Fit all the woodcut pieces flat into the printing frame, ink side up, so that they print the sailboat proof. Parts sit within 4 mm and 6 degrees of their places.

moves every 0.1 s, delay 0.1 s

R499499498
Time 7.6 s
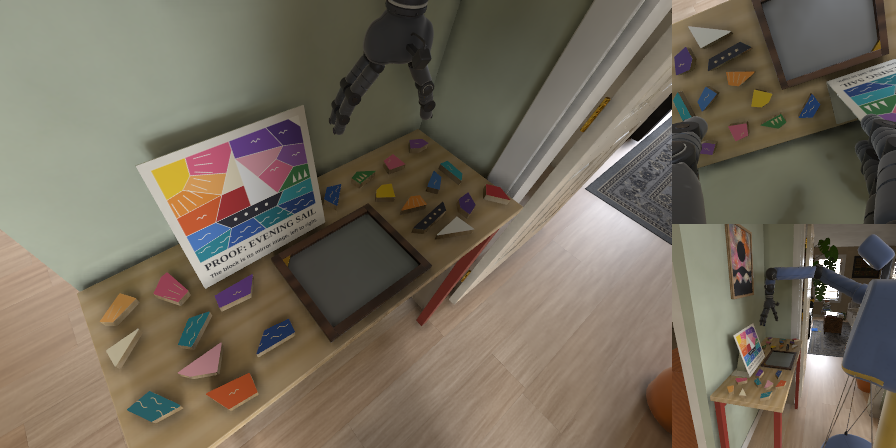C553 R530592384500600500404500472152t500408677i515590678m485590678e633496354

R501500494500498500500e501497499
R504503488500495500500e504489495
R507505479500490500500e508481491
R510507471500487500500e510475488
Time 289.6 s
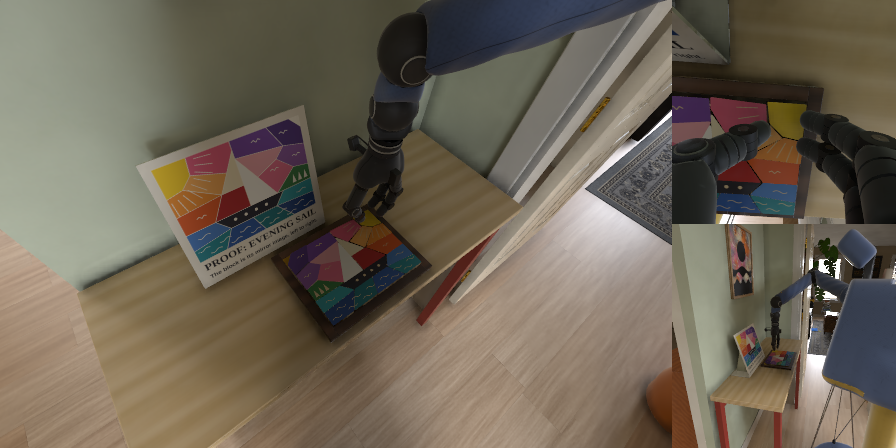C553 R529641366499600500577500563024t500477677i515524678m485523678e624503358

R488494470t500504500i500495500m500496500e490496501
R487498469t500505498i500498499m500498499e487498502
R487500468t500502500i500497500m500498500e486501504
R487502469500501500500e486503505
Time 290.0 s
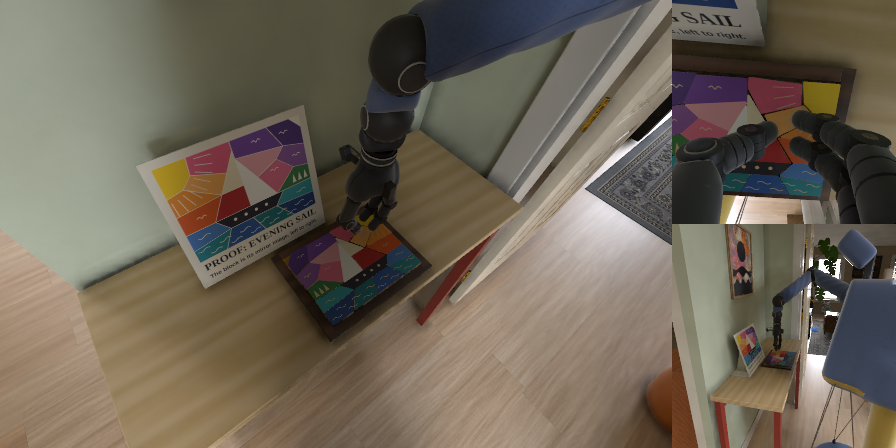C553 R525639354500600500577500563011t500483677i515517678m485516678e619501358

R488505472e485505505
R492509481
R496511492
R499507497
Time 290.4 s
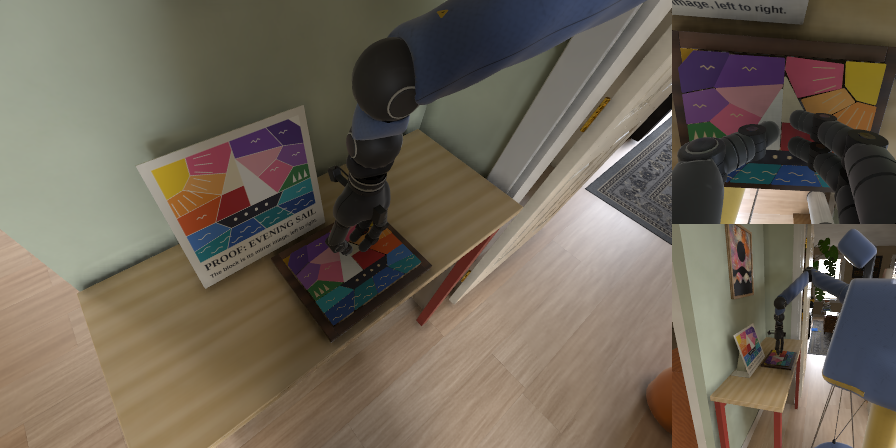C553 R520641343500600501578500562009t500484677i515515678m485515678e612502360

hold
hold
hold
R500500499499500501500
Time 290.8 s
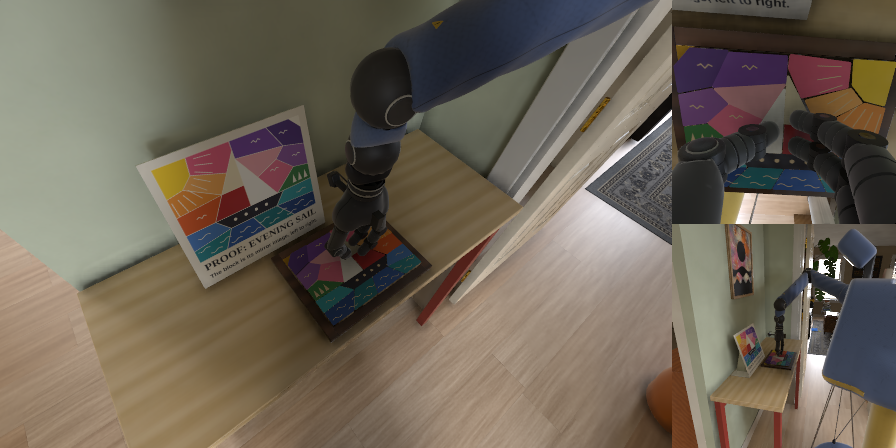C553 R520644342500600500578500563009t500484677i515515678m485515678e612503361

R500502499
R500503499499500501500
R499503499499500501500
R499504499499500501500
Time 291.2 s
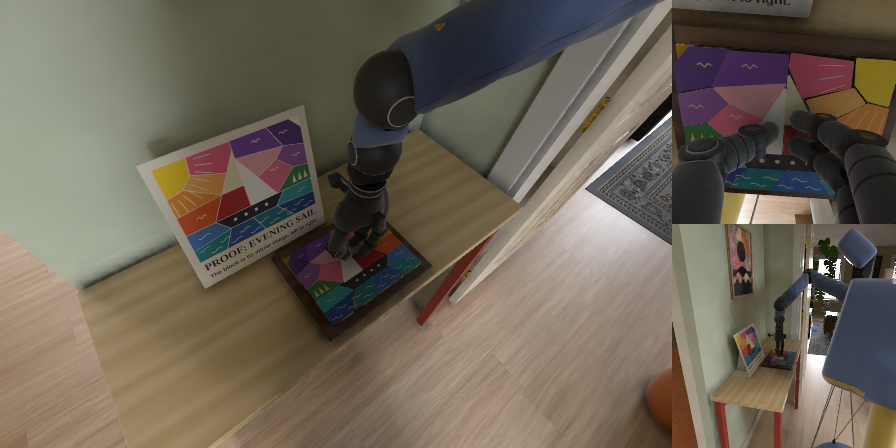C553 R520645342498600499578502563009t500484677i515515678m485515678e614505361

R500505499
R500504499
R499502499
R499502499
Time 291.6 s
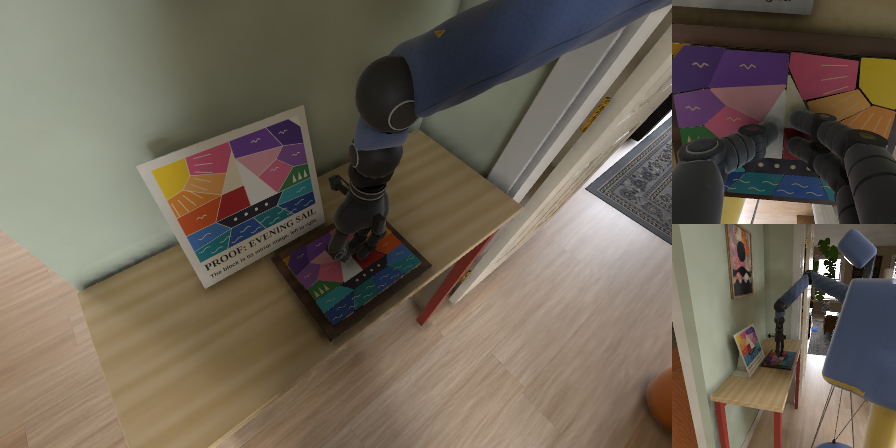C553 R520647342497600498578503563008t500484677i515515678m485515678e615507361

Rt500500499
Ri500501500
R500502500
hold
R499502500i500502501
R499502501m500502501
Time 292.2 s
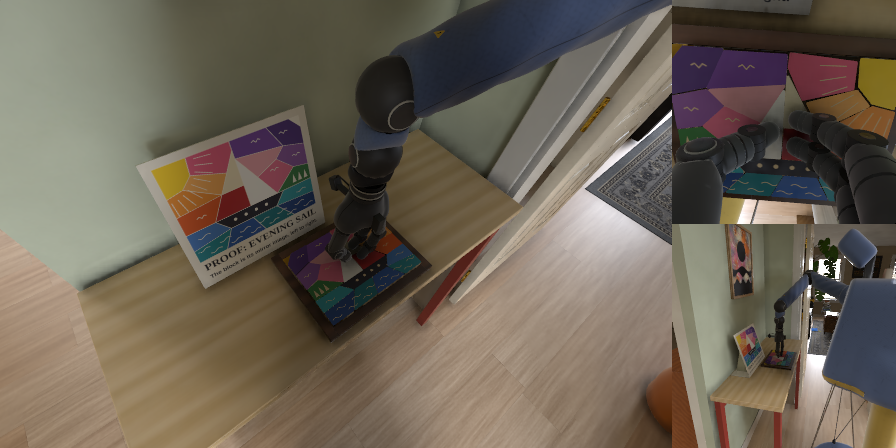C553 R520647343498600498578503563007t500484676i515514677m485514677e615507362

hold
R500502500t500499501i500503502m500503502
hold
Ri500504502m500504502
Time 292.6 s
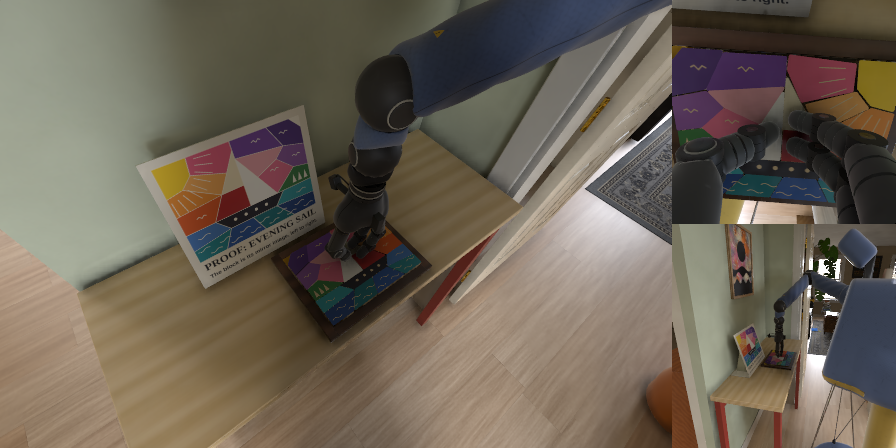C553 R520647343498600498578503563007t500484676i515513677m485513677e615507362

hold
Rm500505502
Ri500505502
hold
R501502500i500506502m500506502
hold
R501502501500501500500
Rm500506502
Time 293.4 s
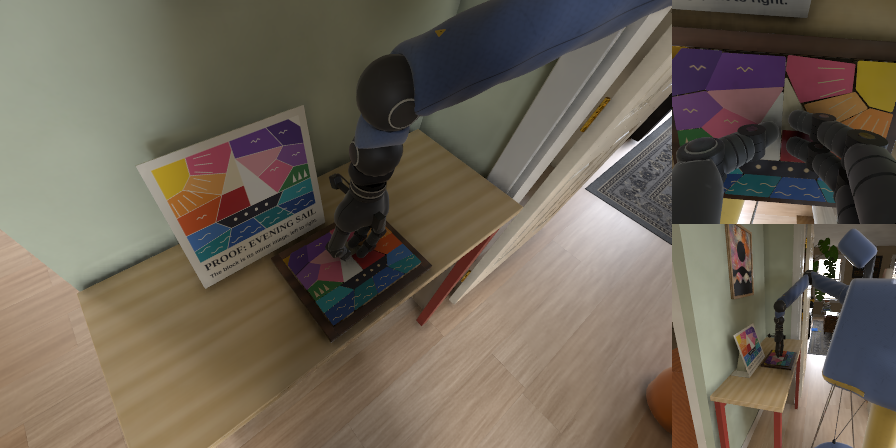C553 R520647343497600498578503563008t500483677i515514678m485514678e615507361

R501502500500500500500i500506502
Rm500506502
hold
hold
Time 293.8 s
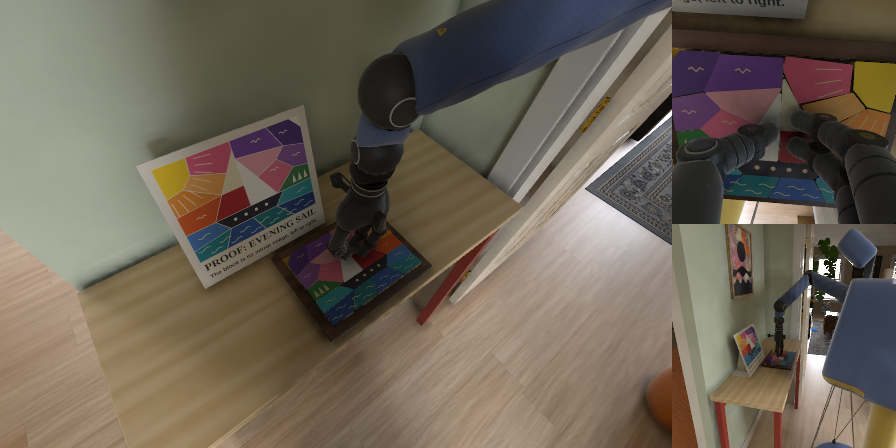C553 R521647344497600498578504562009t500483677i515515678m485515678e616507361

Rm500506503
Ri500505503
Rt500499500i500507503m500508503
R500500498t500490500i500517502m500517502
R501496498t500482500i500528501m500528501
R499492498t500476499i500529499m500530499
R494488496501500499500t500474500i500532497m500533497
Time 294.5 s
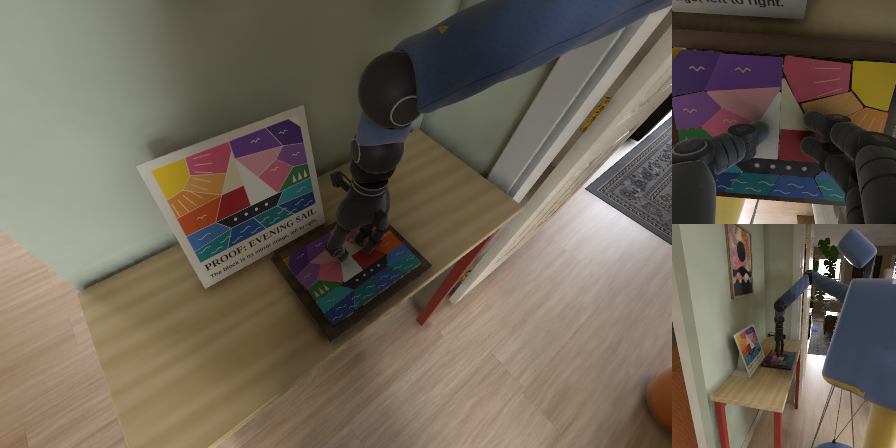C553 R521646344497600498578504562042t500470677i515535680m485535680e616507361

R488488494502500498500t500474500i500523498m500523498e483489499
R482491493502500498500t500474500i500520500m500520500e474490501
R479495493502500497500t500479499i500514500m500514500e470494502
R479498493502500497500i500509500
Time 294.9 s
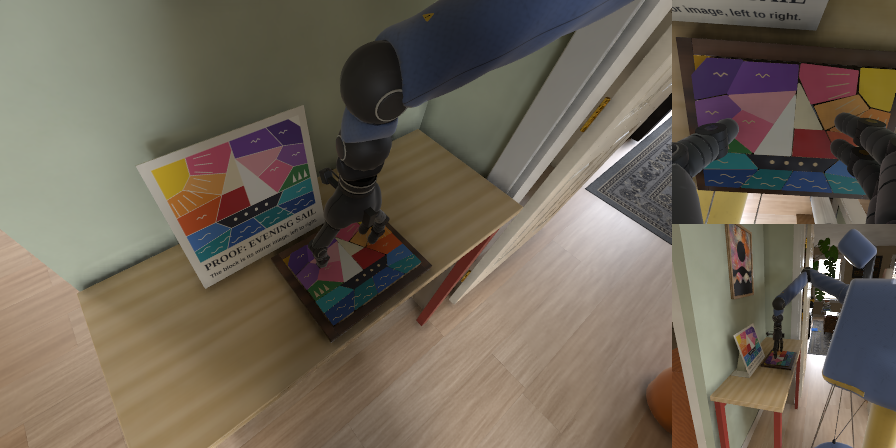C553 R515641342500600500578500562105t500437677i515564678m485565678e609502361

R480499492502500497500
R481498493502500497500t500498500m500501500
R481500493502500497500
R481502493503500497500
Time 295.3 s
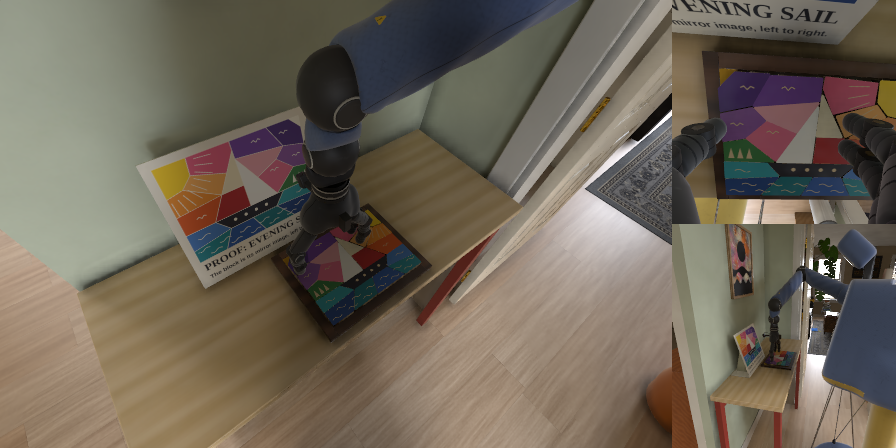C553 R507641339504600503578495562120t500428676i515570678m485571678e595501361

R487505495
R495507497
R500507498
R500506498
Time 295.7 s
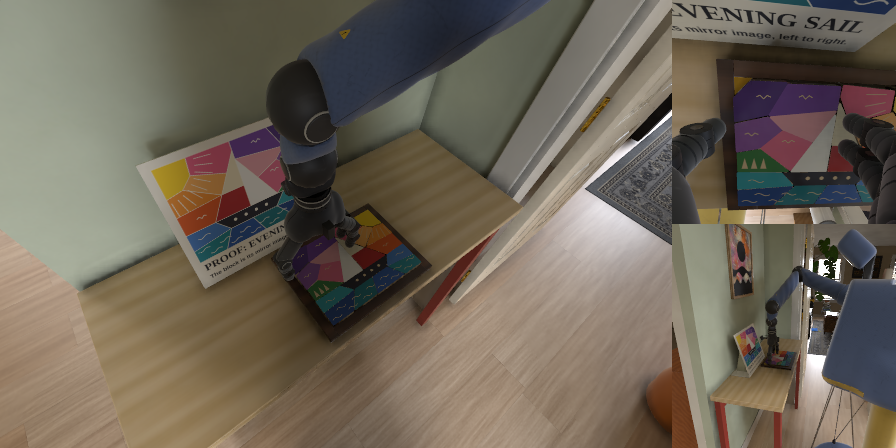C553 R503644338507600505578492562120t500428676i515570678m485571678e585502361

R499505498
R498503499
R499501499
hold
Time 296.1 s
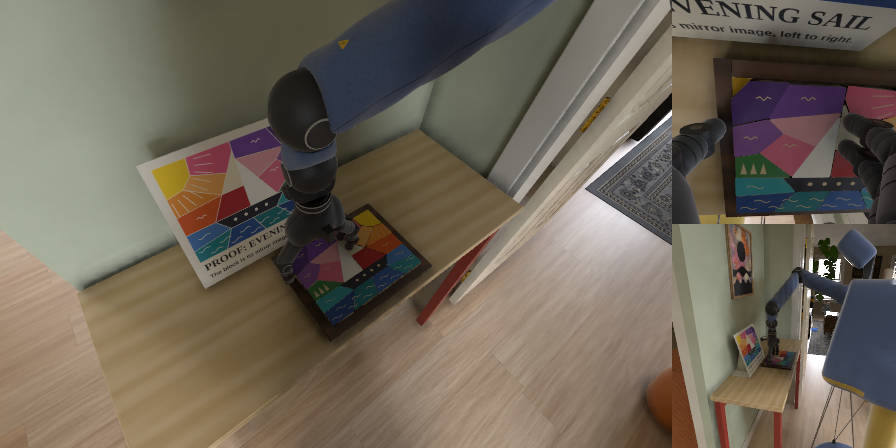C553 R502646338506600505578492562120t500428676i515570678m485571678e584504362

hold
R500500500
hold
R501500500
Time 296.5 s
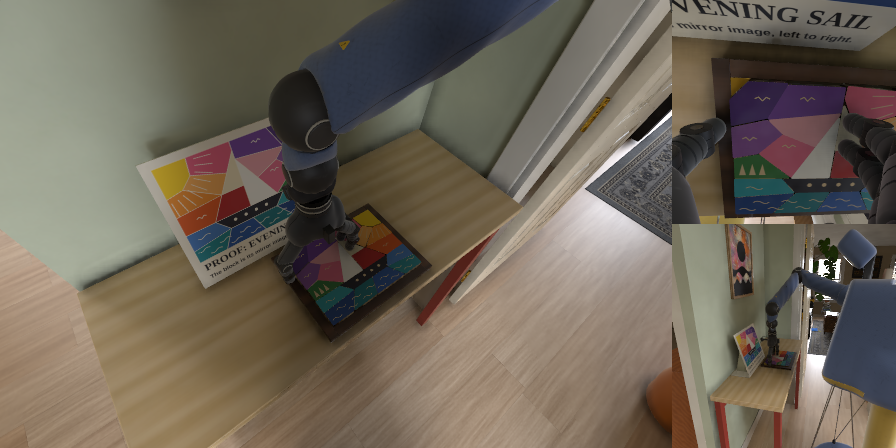C553 R503647338506600505578492562120t500428676i515570678m485571678e584504362

R502499501
R501499501
R501499501e500498500
Re500498500
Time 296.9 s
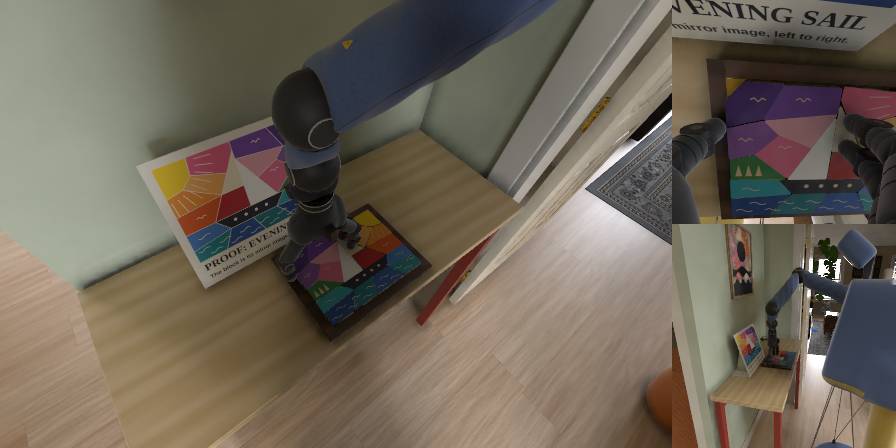C553 R504647339506600505578492562120t500428676i515570678m485571678e585504362

R500499500
R501499500
R501499500
hold
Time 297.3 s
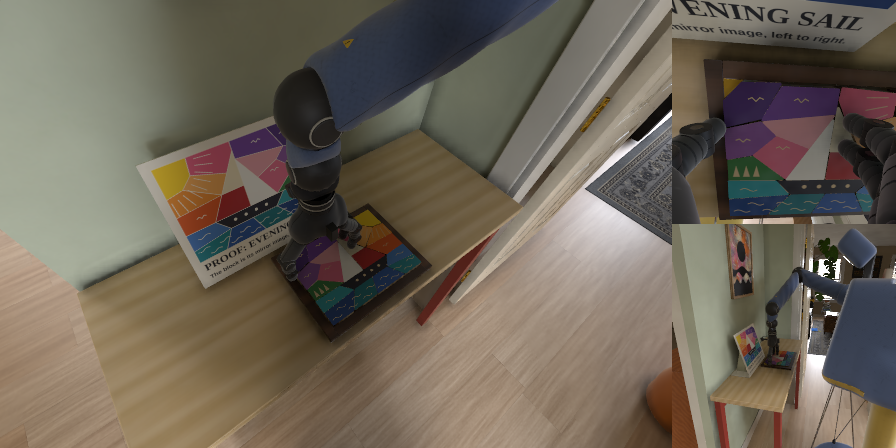C553 R504647339506600505578492562120t500428676i515570678m485571678e586503362

R500499499
hold
Rt500501500
hold
R500499499
hold
R501499499
Rt500501501
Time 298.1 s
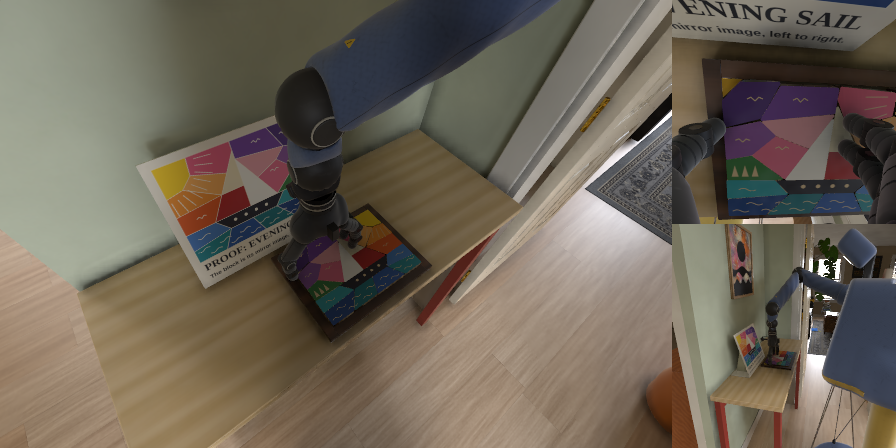C553 R504647339506600505578492562120t500427676i515570678m485571678e586503362

hold
R500499499t500502501
hold
Rt500502500
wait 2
R500496499t500493500i500509500m500508500
R500493499t500485500i500516500m500516500
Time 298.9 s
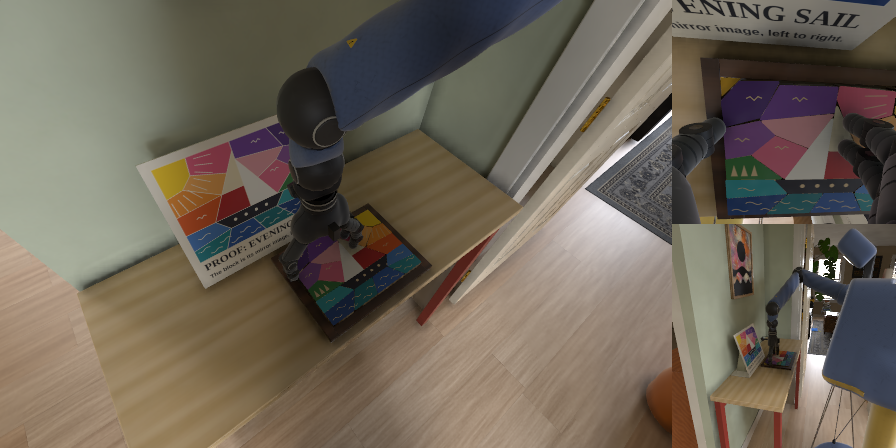C553 R505647339506600505578492562121t500427677i515571678m485571678e587504362

R500488499t500481499i500517500m500517500
R500483499t500488500i500511500m500511500
R500477500t500495500
R500474500m500501500
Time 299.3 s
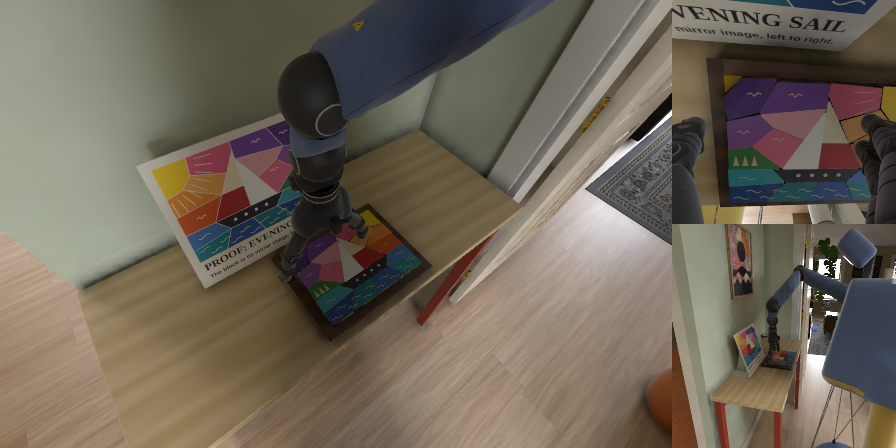C553 R505641340506600505578492562152t500408676i515590678m485590678e588500361

R502469500499500500500
R505463501e520478490
R510462504499500501500e529477489
R515463507498500502500e537481490
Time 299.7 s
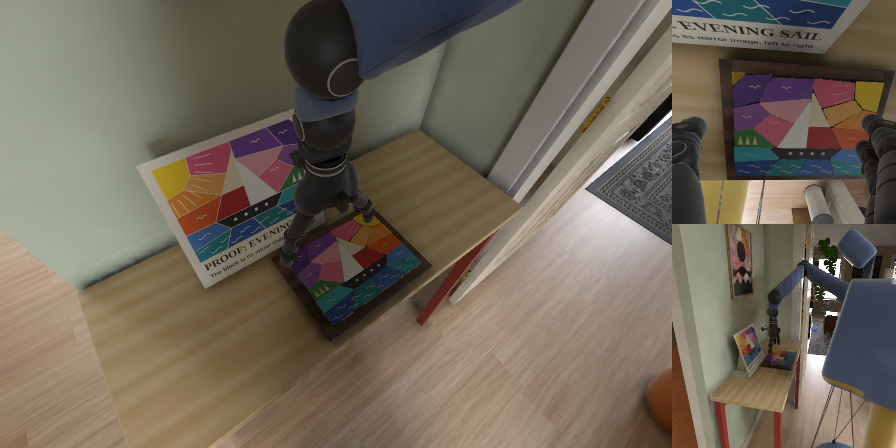C553 R507627341505600505578493562152t500407677i515591678m485590678e594492358

R518467508497500502500e540486490
R518472507497500502500e539491490
R515479505498500502500e532495492
R512484504499501501500
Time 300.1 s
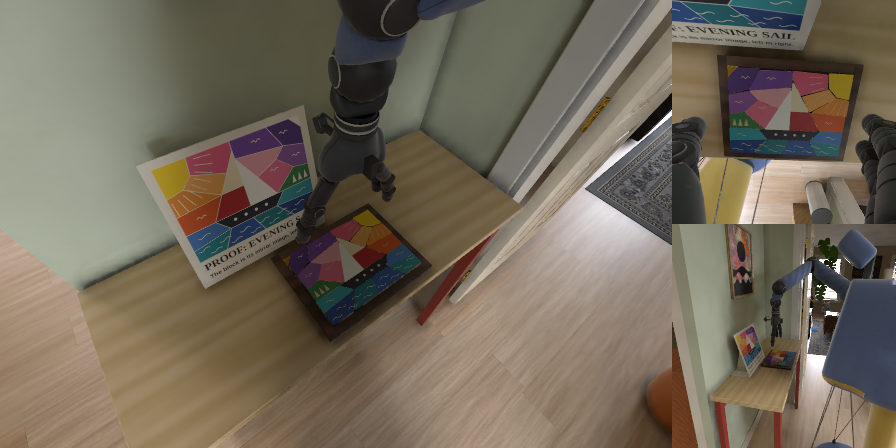C553 R515613344501600501578498562152t500408677i515591678m485590678e611484353

R506493501499501500500
hold
R499499499
hold
